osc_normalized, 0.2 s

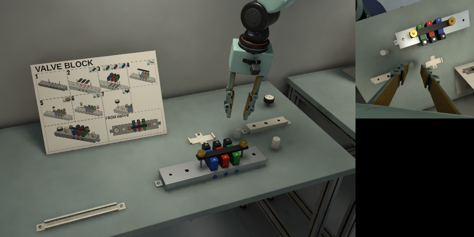R 381 -548 131, 6 -6 -100, 90 -43 8, 45. Camera 928 338 823, -28 -76 -58, -94 34 1

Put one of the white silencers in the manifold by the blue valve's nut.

[-0.065, -0.039, -0.047, 0.065, 0.053, 0.136, 0.49]
